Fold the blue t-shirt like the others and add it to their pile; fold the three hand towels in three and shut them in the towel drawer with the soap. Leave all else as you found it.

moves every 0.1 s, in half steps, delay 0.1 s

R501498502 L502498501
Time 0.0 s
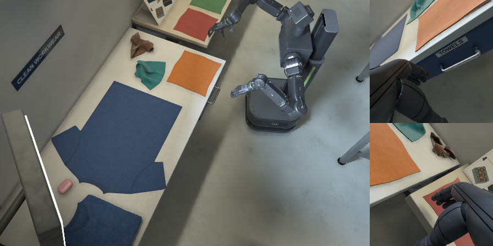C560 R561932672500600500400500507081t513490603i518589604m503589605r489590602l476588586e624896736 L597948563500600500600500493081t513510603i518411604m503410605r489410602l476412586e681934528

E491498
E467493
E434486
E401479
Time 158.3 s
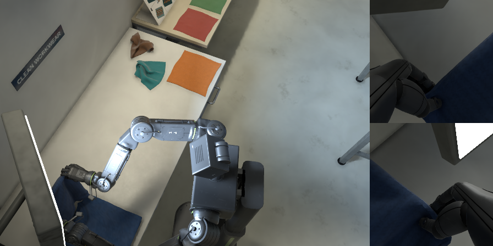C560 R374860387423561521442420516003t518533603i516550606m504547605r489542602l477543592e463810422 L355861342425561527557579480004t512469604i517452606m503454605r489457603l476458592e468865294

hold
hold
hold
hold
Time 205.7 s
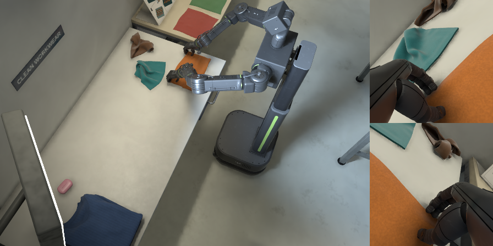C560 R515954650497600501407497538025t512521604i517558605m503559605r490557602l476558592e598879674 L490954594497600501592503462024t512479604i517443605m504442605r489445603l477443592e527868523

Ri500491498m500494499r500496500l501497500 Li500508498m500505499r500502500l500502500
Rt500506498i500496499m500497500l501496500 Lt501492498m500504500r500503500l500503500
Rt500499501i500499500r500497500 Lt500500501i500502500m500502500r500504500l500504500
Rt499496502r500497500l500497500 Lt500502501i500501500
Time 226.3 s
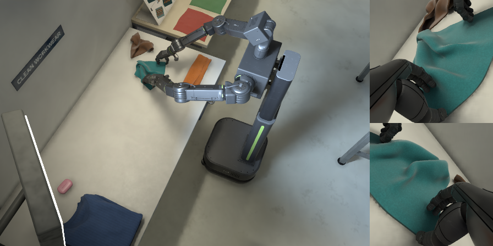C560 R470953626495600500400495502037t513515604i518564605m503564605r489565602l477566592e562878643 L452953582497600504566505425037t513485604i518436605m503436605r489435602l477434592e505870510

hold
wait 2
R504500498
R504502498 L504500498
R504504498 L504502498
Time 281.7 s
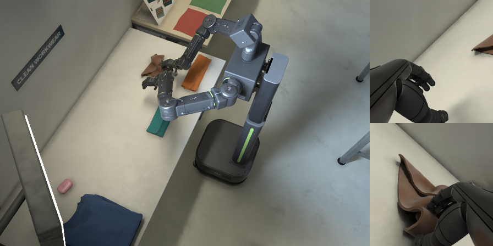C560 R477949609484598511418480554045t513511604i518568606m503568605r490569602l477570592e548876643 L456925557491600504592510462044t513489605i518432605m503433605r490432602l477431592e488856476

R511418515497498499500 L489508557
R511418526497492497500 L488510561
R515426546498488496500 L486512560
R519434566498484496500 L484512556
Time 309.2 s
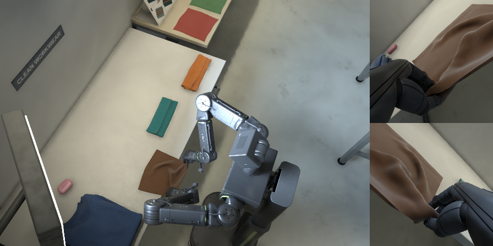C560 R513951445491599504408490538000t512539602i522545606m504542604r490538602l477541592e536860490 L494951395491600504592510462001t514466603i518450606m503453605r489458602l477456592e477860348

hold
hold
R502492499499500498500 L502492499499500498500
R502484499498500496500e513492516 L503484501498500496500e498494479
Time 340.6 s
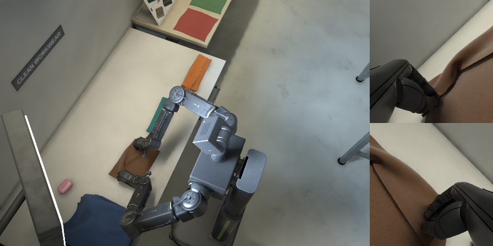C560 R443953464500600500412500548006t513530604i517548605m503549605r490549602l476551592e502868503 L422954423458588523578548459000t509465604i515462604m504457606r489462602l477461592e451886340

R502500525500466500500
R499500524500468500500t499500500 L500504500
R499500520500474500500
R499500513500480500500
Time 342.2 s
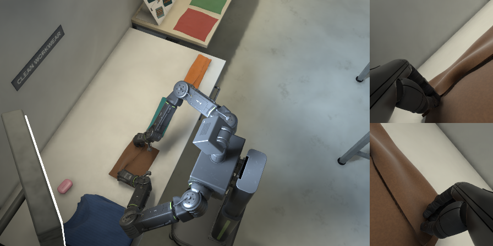C560 R443953470500600500403500524006t512530605i518549606m503548605r490549602l476551592e507864509 L422954424458588523578548459000t509465604i515462604m504457606r489462602l477461592e451886340

R506500519498494501500 L502504499
R506500519501494502500t500500499
R505500517501494502500i499501499
R503500514 L500502500
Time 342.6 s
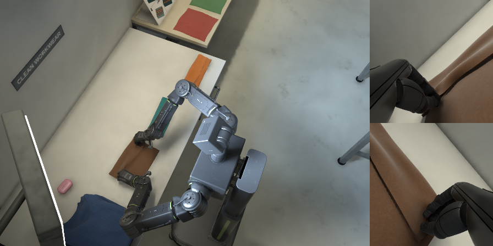C560 R443953472500600500402500520006t513530605i518549606m503549605r490549602l476551592e509864511 L422954424458588523577548459000t509465604i515462604m504457606r489462602l477461592e451886340

hold
R502500506500498500500
Ri500501500r500498500l501498500
Rt500506498i500498499m500498499r500495500l501495500
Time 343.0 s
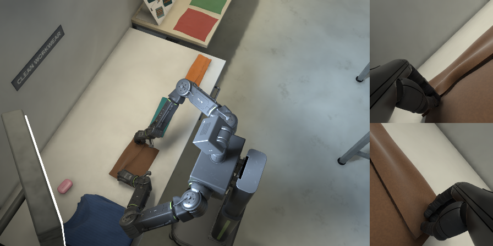C560 R444953474499600500402499519007t513530604i517549605m503548605r490549602l476551592e510864512 L422954424458588523578548459000t509465604i515462604m504457606r489462602l477461592e451886340

Rt501512496i500495499m500497499
Rt502516494i500492498m500496498l500497500
hold
Rt501507497m500498499r500499500l500499500 L501504497
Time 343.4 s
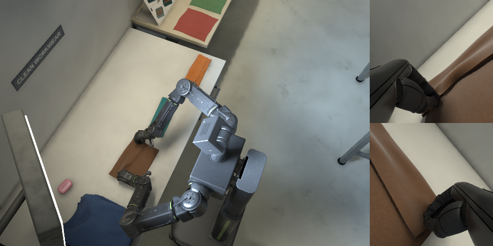C560 R444953474500600500402500518000t513540601i518547604m503545604r490545602l477546592e510864512 L422954424458588523578548459000t509465604i515462604m504457606r489462602l477461592e451886340

R502498499t499490504i500502501m500503502r500505500l500505500 L501502497
R500492500500504500500r500505500l500505500 L502498499
R500484500499506498500 L502494499
R499478498499508498500 L502490499
R502478499499508498500m500501500 L503488497
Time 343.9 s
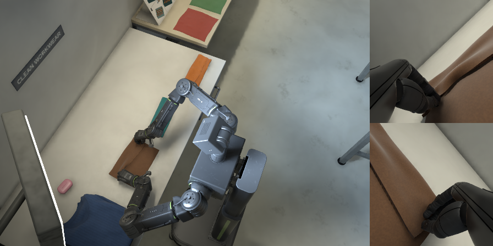C560 R444952474500600500402500520004t512532605i518548605m503548605r489549602l477550592e510863512 L422954424458588523578548459000t509465604i515463604m504457606r489462602l477461592e451886340

R502484499
R502490499500504500500 L502494499
hold
hold
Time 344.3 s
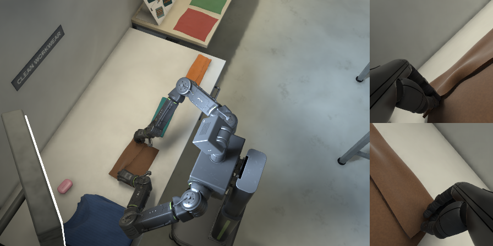C560 R444950474501600500403501523006t512530605i518549605m503549605r489549602l477551592e510862513 L422952423458588523578548459000t509465604i515463604m504457606r489462602l477461592e451885339

hold
hold
Lt506482493i501505498m500505497r500497500l499497501
Lt505497498i502494501m499495499r500492500l498489501
Lt504512500i502481502m499484500r500482501l499481501
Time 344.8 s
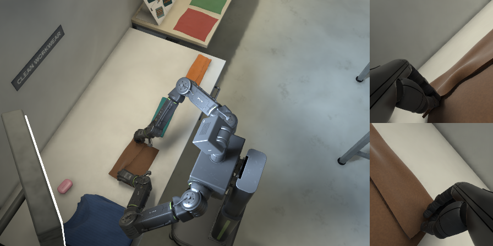C560 R444949474501600500403501524006t512530605i518549605m503549605r489549602l477551592e510862513 L422952423458588523578548459000t508465604i515462604m504458606r489461602l476459592e451885339

Lt504517501i501480502m500485501r500484500l500482500
Li501483501m500487500r501490499l501490499
Li501491499r500492499l501494499
Lt500506500l501496499
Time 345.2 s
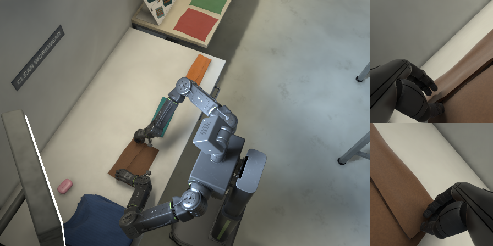C560 R444950474501600500403501524006t512530605i518549605m503549605r489549602l477551592e510862513 L422952423458588523578548459024t512478604i517441607m503441606r490444602l476441592e451885339

Lt500506500
Lt500506500l501499500
Lt500506500
Lt500506501
hold
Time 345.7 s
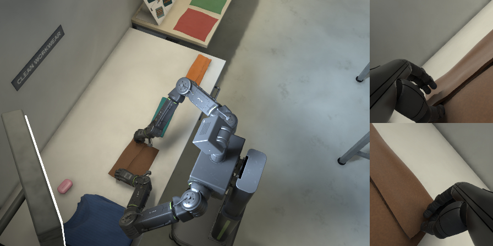C560 R444950474501600500403501524006t512530605i518549605m503549605r489549602l477551592e510862513 L422952423458588523578548459029t513481604i518440605m503439605r489439602l477437592e451885339

hold
R506494498t500497500i500502500m500502500r500502500l500502500 L504498498t500508501i500497500m500498500r500497500l500497500
R510488494501502502500t500492500i500508500m500508500r500508500l500508500 L503494497499500498500t500509501
R519480484501506502500t500487500i500513500m500513500r500509500l500512500 L507486495496500495500t500510501m500498500l500498500
R529472475501510502500t500488500i500512500m500512500r500510500l500512500 L510480492494500491500
R539466469502514504500r500508500e502490504 L519472488494500490500t500506500e491472489
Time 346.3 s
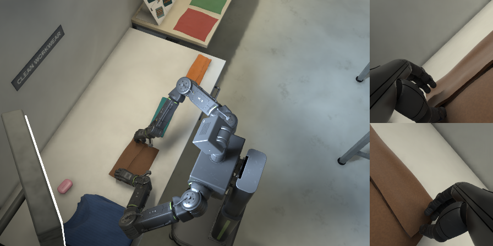C560 R445948473500600500403500525020t512523605i518556605m503556605r489556602l477558592e511861513 L422951423459588522578547458036t513485605i518437605m503437605r489436602l477435592e451884339

R549462467502516504500e504490505 L524466484492500486500t500502500
R554466463502516504500e501492502 L531464481487500479500t500496500
R556470462502514504500 L537464479484502472500t500494500
R556476462502514504500 L545464473482502466500
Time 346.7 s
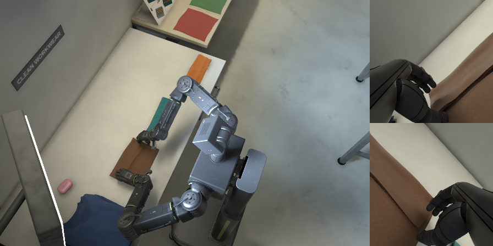C560 R451943468498600501405498532035t512516605i518563605m503563605r489563602l477565592e512860514 L426947421466592518581539457041t513490605i518437605m503437605r489436602l477435592e450880336

R557480464502514504500 L553464470481502464500
R554484467501512502500 L556466468481502464500
R549488471501510502500e493506494 L556470473483502468500
R538492478501508502500 L546478479486502476500
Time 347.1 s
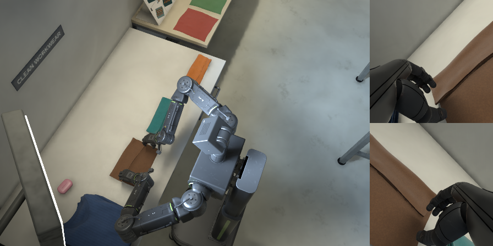C560 R460939463496600502408496539035t512516605i518563605m503563605r489564602l477565592e512861514 L434942416483598509586520453036t513485605i518437605m503437605r489436602l477435592e449873332

R528496484 L533486486491502482500
R518498491500504500500 L519494492494502490500
hold
L506498498
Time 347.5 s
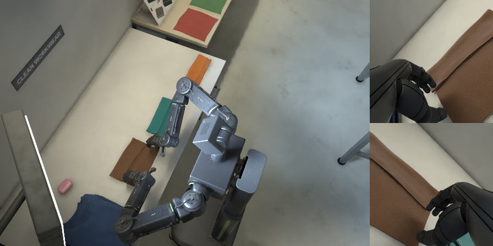C560 R465939460495600502410495543035t512516605i518563605m503563605r489564602l477565592e511862513 L440939413494600503587507451036t513485605i518437605m503437605r489436602l477435592e448869331

L504498498499500498500
hold
hold
hold
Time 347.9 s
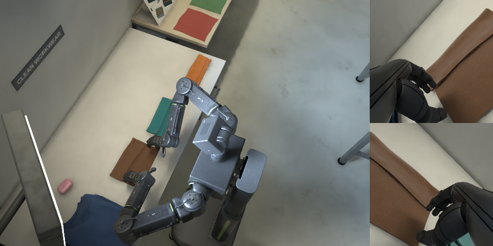C560 R465939460495600502410495543035t512516605i518563605m503563605r489564602l477565592e511862513 L440939413496600503587505451036t513485605i518437605m503437605r489436602l477435592e448869331

R503506501 L504506500500498500500e497498508
R503516501500498500500 L506516500500496500500
R502532504501496497500 L513534501500492500500
R500548506501494497500 L518548501499488498500
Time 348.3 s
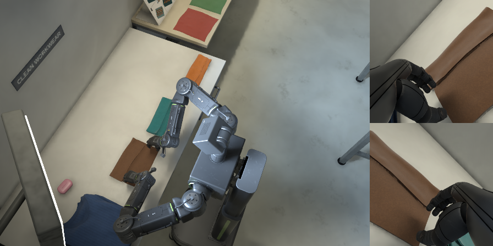C560 R465940460496600502410495543035t512516605i518563605m503563605r489564602l477565592e511862513 L441941413496600503588505452036t513485605i518437605m503437605r489436602l477435592e448869331

R501562508499492498500 L520558502499486498500
R502566510499492498500e502532495 L520558502497484499500
R502554510 L517548504499486498500
R501538508500496500500 L512534502499490498500
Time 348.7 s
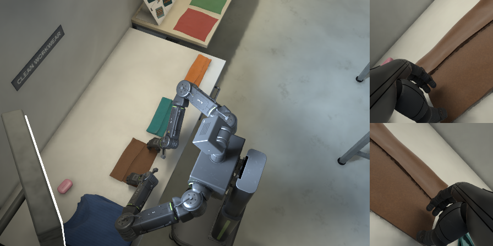C560 R465949461497600502408497539035t512516605i518563605m503563605r489564602l477565592e511867512 L443949413497600502591504459036t513485605i518437605m503437605r489436602l477435592e448875335

L507518501
R503508501500498500500
R502502499
hold
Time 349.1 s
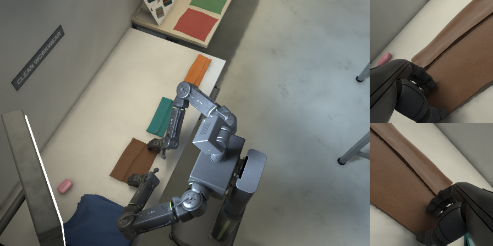C560 R465953462497600502407497538035t512516605i518563605m503563605r489564602l477565592e511869512 L444953414497600501592503462036t513485605i518437605m503437605r489436602l477435592e449878337

hold
L502500499
hold
R502500499
R502502499 L502502499
R503504501 L502504499
R503504501 L502504499
R503504501 L502504499
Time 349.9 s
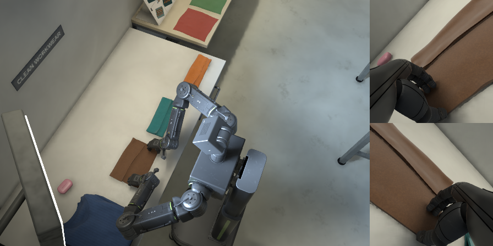C560 R465953462497600502407497538035t512516605i518563605m503563605r489564602l477565592e511870512 L444953414497600501592503462036t513485605i518437605m503437605r489436602l477435592e449879337

R502506499 L502506499
hold
R502506499 L502506499
Rt501500499 Lt500500499
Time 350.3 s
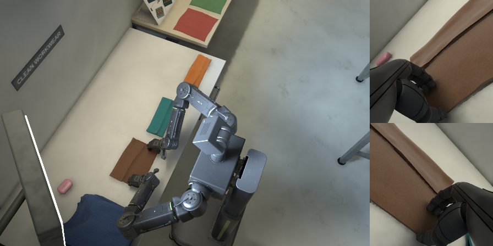C560 R465954462497600502407497538035t512516605i518563605m503563605r489564602l477565592e511870512 L444954414497600501592503462035t513485605i518437605m503437605r489436602l477435592e449879337

hold
R500504500
Rt501499500
hold
hold
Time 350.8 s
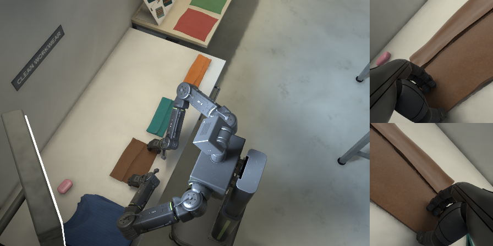C560 R465954462497600502407497538035t512515604i518563605m503563605r489564602l477565592e511870512 L444954414497600501592503462035t513485604i518437605m503437605r489436602l477435592e449879337

Rt500504500i500495500m500495500r500495500l500496500 Lt500496500i500505500m500505500r500505500l500504500
hold
Ri500495500r500495500l500495500 Lm500505500l500504500
Rt500503500 Lt500497500i500503500r500503500l500503500
Rt500503500 Lt500497500
Rt501505499i500496499m500499500r500495500l500494500 Lt500498500r500504500l500504500
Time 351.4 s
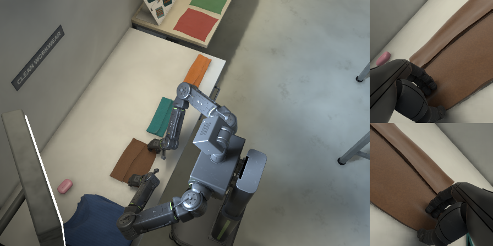C560 R465954462497600502408497538027t512519604i518558605m503558605r489558602l477560592e511870512 L444954414497600501592503462027t513481604i518441605m503442605r489441602l477439592e449879337

Rt501513497i500492498m500496499r500495500 Lt501490498i500506499m500503499r500505500l500506500
Rt502519495i499488497m500494499r500495500l500495500 Lt502483495i499510497m500506498r500505500
Rm500495499 Lt502482494i499511497m500506498l500504500
Rt501507498m500497500r500497500l500497500 Lt501489497m500505499r500503500l500503500
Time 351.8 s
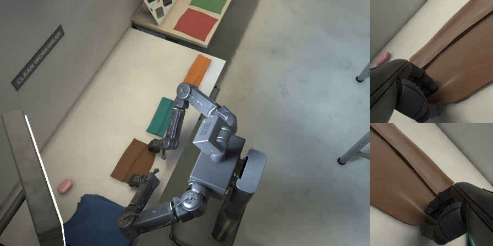C560 R465955462497600502408497538010t513531602i518552604m503554604r489553602l477555592e511870512 L444955414497600501592503462014t513472602i518447604m503445604r489446602l477445592e449879337

R504500498t500500501i500497500r500496500l500496500 Lt500499501i500502500m500502501r500503500l500503500
Rt499498501i500498500 L503500501t499502502i500501501r500503500l500503500
Rt500505499i500494499m500497500r500497500l500497500 Lt500495499i500505499m500503500r500503500l500503500
R502502499t501510496i500491497m500495499r500498500l500498500 L500502500t501490497i500508498m500505499r500503500l500503500
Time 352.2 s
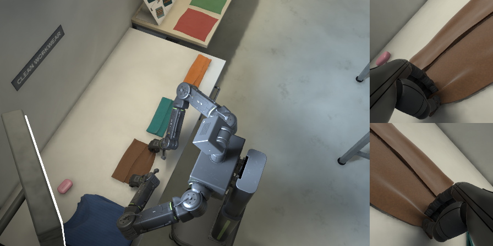C560 R465955462497600502407497538005t514533602i517550604m503552604r489549602l477551592e511870512 L444955414497600501592503462004t514466601i517450604m503449604r489450602l477449592e449880337

Rt501511496r500498500l500498500 Lt501489496i500508498r500503500
R502504499i500491497m500496499r500498500l500498500 L502502499m501504499r500503500l500502500
Rr500498500 Lt500491497l500502500
R502502499t500508497i500492498m500497500r500498500l500498500 L502504499t500495498i500506498m500502500r500502500l500502500
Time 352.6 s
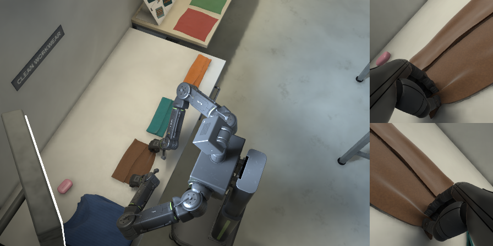C560 R465955462497600502408497538002t514534602i517549604m503548604r489547602l477548592e511871512 L444955414497600501592503462001t514465602i517451604m503452604r489454602l477452592e449880337

Rt500506498i500493498m500498500 Lt500498500i500504499l500502500
Rt500503499i500495499m500499500r500498500 Lt499500501i500503500m500501501r500502500l500502500
Rt499501500i500496499m500499500l500498500 L502502499t499502501i500502500
Rt499499501i500497500m500500501
Rt499498501i500498500 Lr500502500l500501500
Rt499498501r500499500 Lt499502501
Rr500498500
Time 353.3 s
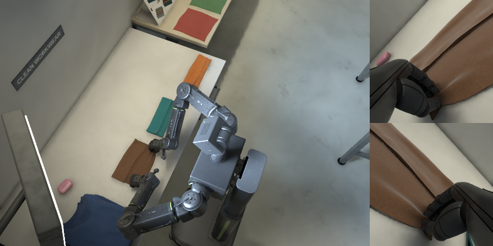C560 R465954462497600502408497538003t514532603i518547605m503547605r489544602l476545592e511870512 L444954414497600501592503462002t514468603i517452605m504453605r489458602l477455592e449880337

Rt499498501 Lt499502501i500501500
hold
Rt500504499i500496499m500499500l500499500 Lt500496499i500504499m500502500l500501500
Rt501512496i499492497m500497499 Lt501489496i500508497m500504499
Rt501517493i499489496m501495498 Lt501483493i499511496m500506498
R504502498t501517493 L502502499i499511496
Lt501483493
Ri499489496m500495498r500499500l501499500 Li500511496m500505498r500501500l500501500
Li500512496
R503504501t502517493i500488495r500498500 Lm500506498
